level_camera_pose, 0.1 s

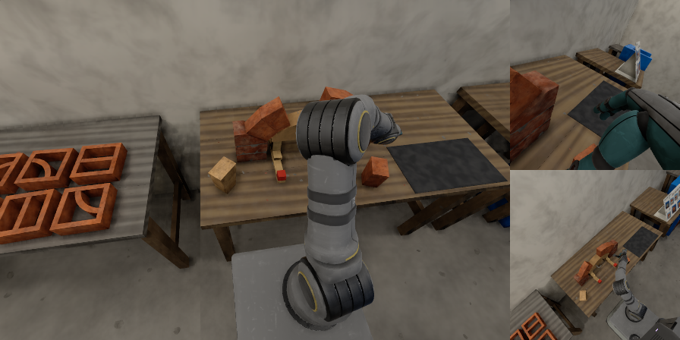R 412 554 521, -1 90 43, 97 -10 23, 80, tips 13 -7 104, 17 85 105, 3 85 106. Base. Head -8 55. Camera 772, 0 82 57, 100 0 0
R603638380499590543597490523080t500500500i500500500m500500500 B500500500 E500500

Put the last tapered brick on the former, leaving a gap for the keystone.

R610646372507586551600495494080
